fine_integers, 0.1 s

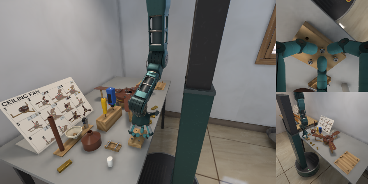R 118 105 754, 0 0 -100, -20 98 0, 20, tips 0 -18 137, 17 10 136, -16 9 136. Base. Camera -65 596 1249, 34 -85 -41, -93 -36 -3
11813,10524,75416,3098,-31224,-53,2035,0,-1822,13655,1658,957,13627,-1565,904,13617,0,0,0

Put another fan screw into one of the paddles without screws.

11815,10544,75172,3098,-31224,-57,1165,0,-1322,13655,1312,788,13625,-1214,732,13606,1,-1,2
